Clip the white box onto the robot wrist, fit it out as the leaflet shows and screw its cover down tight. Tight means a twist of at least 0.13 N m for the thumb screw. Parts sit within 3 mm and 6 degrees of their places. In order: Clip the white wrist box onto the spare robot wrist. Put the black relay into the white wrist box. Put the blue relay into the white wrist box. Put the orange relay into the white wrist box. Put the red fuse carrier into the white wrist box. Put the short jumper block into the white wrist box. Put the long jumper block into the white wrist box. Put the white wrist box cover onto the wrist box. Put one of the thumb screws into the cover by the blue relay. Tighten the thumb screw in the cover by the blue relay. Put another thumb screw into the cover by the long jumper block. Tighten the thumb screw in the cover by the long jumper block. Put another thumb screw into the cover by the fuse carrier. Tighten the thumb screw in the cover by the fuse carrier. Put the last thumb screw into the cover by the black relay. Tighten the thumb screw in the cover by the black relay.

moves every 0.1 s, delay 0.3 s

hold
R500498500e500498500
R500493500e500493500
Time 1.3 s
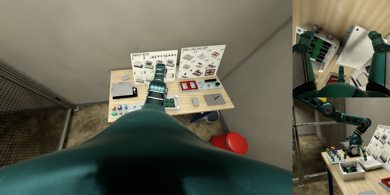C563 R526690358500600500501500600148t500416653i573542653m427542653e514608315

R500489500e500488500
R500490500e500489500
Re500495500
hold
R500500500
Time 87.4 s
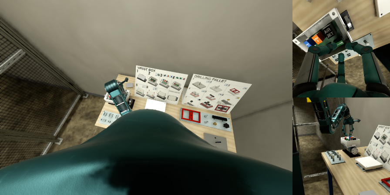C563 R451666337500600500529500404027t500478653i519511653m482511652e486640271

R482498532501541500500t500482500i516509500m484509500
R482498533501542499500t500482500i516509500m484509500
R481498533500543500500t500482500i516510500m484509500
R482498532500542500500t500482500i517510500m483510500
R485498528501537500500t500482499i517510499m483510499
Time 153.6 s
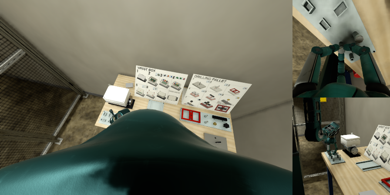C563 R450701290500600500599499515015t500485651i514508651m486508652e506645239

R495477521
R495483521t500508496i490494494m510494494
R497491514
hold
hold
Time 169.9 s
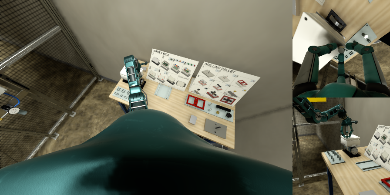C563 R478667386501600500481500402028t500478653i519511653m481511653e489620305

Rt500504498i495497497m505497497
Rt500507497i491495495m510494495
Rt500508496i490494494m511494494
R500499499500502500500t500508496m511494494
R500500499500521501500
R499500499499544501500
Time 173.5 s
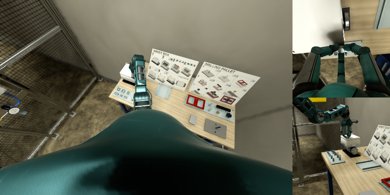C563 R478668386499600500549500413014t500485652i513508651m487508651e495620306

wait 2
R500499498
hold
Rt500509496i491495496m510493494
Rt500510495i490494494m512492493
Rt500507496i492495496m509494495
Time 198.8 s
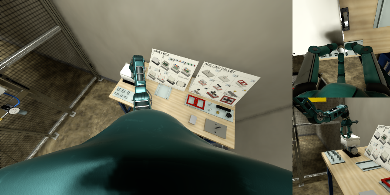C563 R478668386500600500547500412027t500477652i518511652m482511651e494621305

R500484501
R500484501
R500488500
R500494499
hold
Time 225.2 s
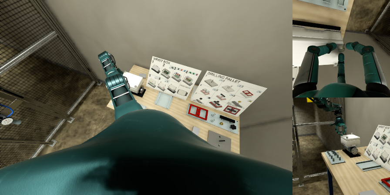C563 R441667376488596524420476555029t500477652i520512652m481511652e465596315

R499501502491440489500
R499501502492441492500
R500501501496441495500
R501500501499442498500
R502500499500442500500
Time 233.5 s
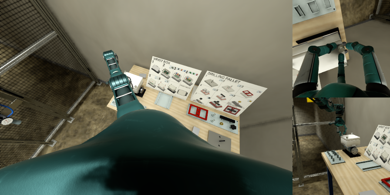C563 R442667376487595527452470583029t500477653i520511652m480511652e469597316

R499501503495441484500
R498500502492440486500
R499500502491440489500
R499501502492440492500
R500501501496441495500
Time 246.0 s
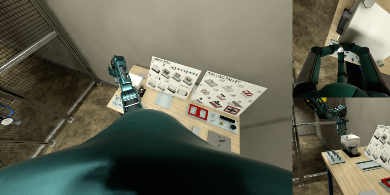C563 R441668376500600499586499449013t500484652i513507652m488507651e479616307

R499499500501510500500
hold
Rm517490489
hold
hold
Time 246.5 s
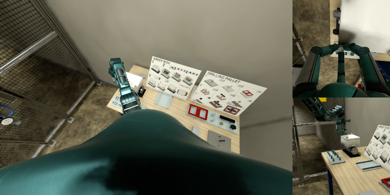C563 R441668376499600499568500427014t500483652i513508652m489507651e478619303

R500500501t500509496i489493494m509495495
R500500501500500499500t500499500i499500500m501500500
Ri501500500m499500500
R500500501500499500500t500499500i501501500m499501500
Rt500499499i501501499m498501499
Rt500497499i502501499m498501499
Rt500494500i506503500m493504500
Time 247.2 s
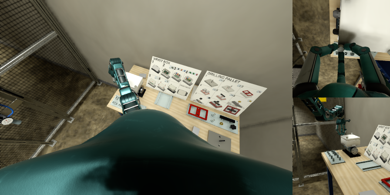C563 R441668376500600499568499427017t500481653i515509653m487507652e478619303

Rt500495500m493504501
hold
R500496500
R501487499
R504482495500498500500
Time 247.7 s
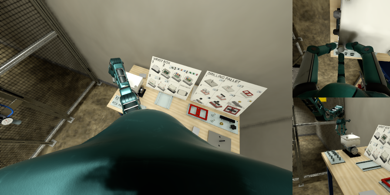C563 R441668376500600499569500427030t500476652i520512652m481511652e478619303

R512485485500493499500
R520494473500488499500
R527503464500484500500
R531511459499482500500
R532516458499481500500
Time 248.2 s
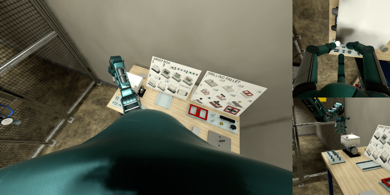C563 R444662372500600500573500432032t500475652i521512653m479512652e480621302

R532519459499480500500
R531521459499480500500
R530524460499481500500
R528529463499480500500
R523535469499480499500
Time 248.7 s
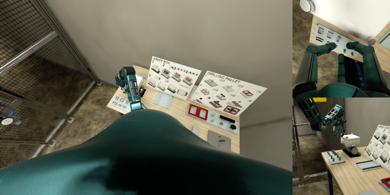C563 R460668352500600501591500459032t500475652i521512653m479512652e490634287

R515541480499480499500
R508541490499481500500
R503533497499485500500
R500522499500491500500
R500510500500496500500
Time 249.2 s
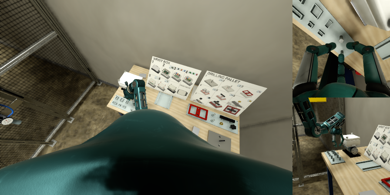C563 R471686337500600500600500493032t500475652i521512653m479512652e497641272

R500503499
hold
hold
hold
hold
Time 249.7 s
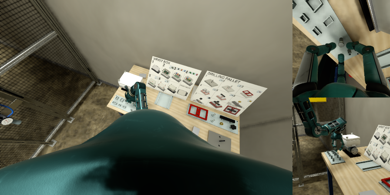C563 R472693336500600500600500505032t500475652i521512653m479512652e498641272

hold
R500500501
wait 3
R500508500
R500516500
R500519500
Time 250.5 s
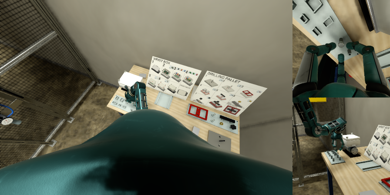C563 R472693337500600500600500505032t500475652i521512653m479512652e498641273

R500516500
R500510500
hold
hold
hold
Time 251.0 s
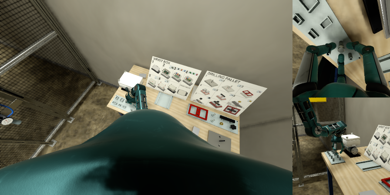C563 R472701337500600499600500505032t500475652i521512653m479512652e498641272

Rt500504501i495497500m504498501
Rt500510501i491495500m509495501
Rt500502500i496498499m503498499
Rt500508496i489494495m510494495
Rt500504500i497498500m503498500
Rt500507498i494497498m507496498
Rt500511496i489493494m513493494
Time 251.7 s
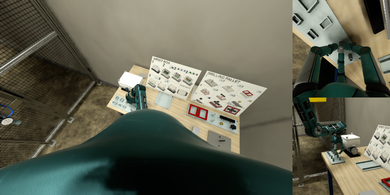C563 R472701337500600500600500505019t500482653i515509653m484509653e498641272

Rt500514493i483490489m518490489
R500494500
R500482500
R500475501500495500500i484491491
R500476501500486500500
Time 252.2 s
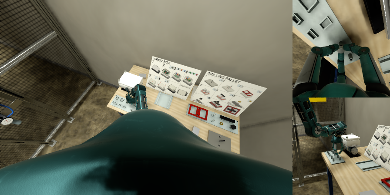C563 R472701337500600500600500505014t500484652i513507651m487508652e498641272

R500480501500484500500
R500481501500489500500
R500473502500498500500
R501459503500507500500
R503450509499514500500
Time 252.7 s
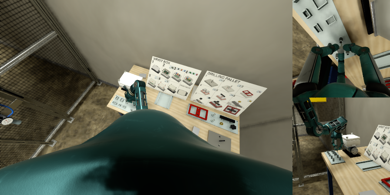C563 R472691337500600500598500519014t500484652i513507651m487508652e498640275

R507449517499518500500
R509453526499518500500
R511456532500517500500
R513464539500512500500
R515474544
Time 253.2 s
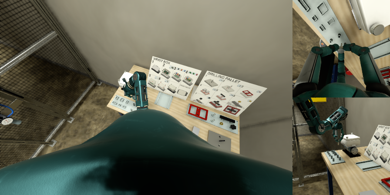C563 R473670341500600500600500506014t500484652i513507651m487508652e498638282

R517486549500497500500
R518496552501491500500
R517503548501487500500
R513505539501484500500
R509506531501482500500
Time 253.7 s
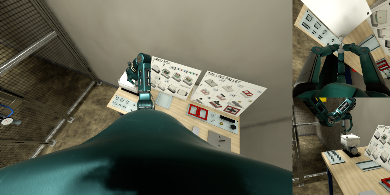C563 R480654361500600499600500491014t500484652i513507651m487508652e500625301

R507505528502480499500
R506504524508469498500
R504503521515454498500
R501504519518445495500
R500502520519444492500
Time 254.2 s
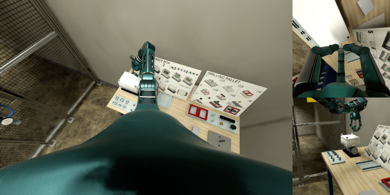C563 R486656381500600500598500519014t500484652i513507651m487508652e502605319

R499502516517444488500
R499502511513445485500
R499502508509446483500
R499502507507446481500i484492491m517491490
R500501501502446480500i484492491m517491490
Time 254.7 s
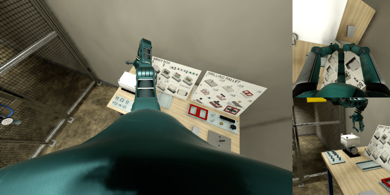C563 R488658392498596529545475586014t500484652i513507651m487508652e499593325

R500502494496446480500i484492491m517491490
R501501487489446482500i484492491m517491490
R502501482485445483500i484492491m517492489
R502501483485445486500i484492491m517492489
R501502487486444489500i484492491m517492490
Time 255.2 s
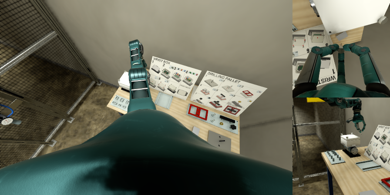C563 R488659394496594533447470579014t500484652i513507651m487508652e490594324

R501501493488444493500i484492491m517492490
R500501497490443495500i484492491m517492490
R500502500494443497500i484492491m517492490
R500502500497443498500i484492491m517492490
R501502499500445500500i484492491m517492490
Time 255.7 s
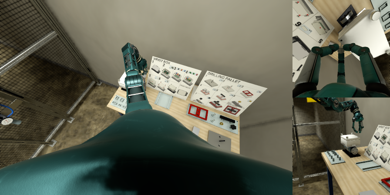C563 R489660387498600506400498500014t500484652i513507651m487507651e486602319

R501501499501447500500i484492491m517492490
R502501500501456500500i484492491m517492490
R501500500500467500500t500514493i484492491m517492490
R501501500500481500500i484493491m517492490
R500501500i484493491m517492490
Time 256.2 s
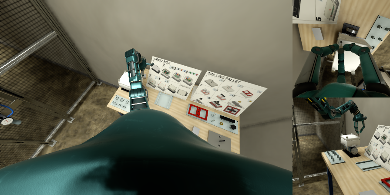C563 R488660386500600500445500416014t500484652i513507651m487507651e490617308

Ri484493491m517492490
Ri484493491m517492490
Ri484493491m517492490
Ri484493491m517492490
Ri484493491m517492490
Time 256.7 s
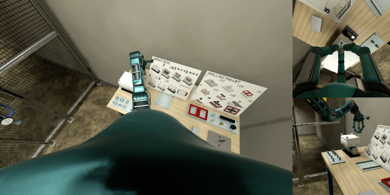C563 R489661386500600500474500403014t500484652i513507651m487507651e493620306

Ri484493491m517493490
Ri484493491m517493490
R499501500i484493491m517493490
R499502499i484493491m517493490
R500504499i484493491m517493490
R500505500i484493491m517493490
R500506500i484493491m517493490
R500506500i484493491m517493490
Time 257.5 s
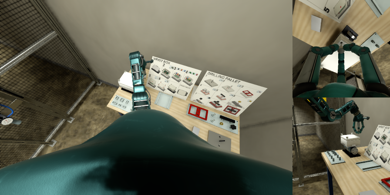C563 R488661386500600500474500403014t500484652i513507651m487507651e493620306

R500505500i484493491m517493490
Ri484493491m517493490
Ri484493491m517493490
Ri484493491m517493490
Ri484493492m517493491
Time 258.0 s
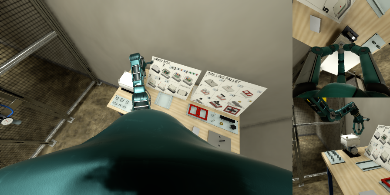C563 R489664386500600500474500403014t500484652i513507651m487507651e493621305

R500502500i484493492m517493491
R500505500i484493491m517493491
R500508500i484493491m518493490
R500509500i484493491m518493490
R500507500i484493491m518493490
R500505500500502500500i484493491m518493490
R500502500500521500500i484493491m518493490
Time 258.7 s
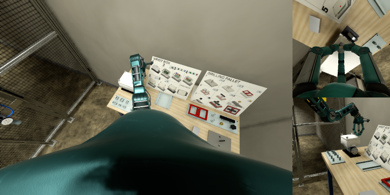C563 R489666386500600500474500403014t500484652i513507652m487507651e493621305

R500500500500544501500i484493491m518493490
R500501500500557500500i484493491m518493490
R500501500500560500500i484493491m518493490
R500500500501557500500i484493491m518493490
R500500500502553501500i484493491m518493490
